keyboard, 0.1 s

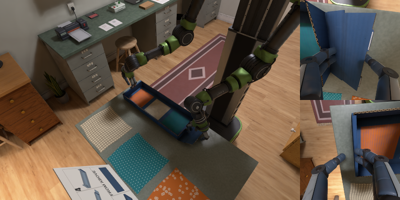R -195 883 885, 1 100 -1, 73 -1 -69, 22, tips 0 -20 146, 12 19 146, -12 19 146. L 201 923 504, -6 100 5, 72 8 -69, 64, tips 0 41 145, 12 -40 146, -12 -40 146. Base. Camera 950, -5 77 64, 100 7 0

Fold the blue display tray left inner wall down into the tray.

R> z9 L> a2 r3 w2 k2 l2
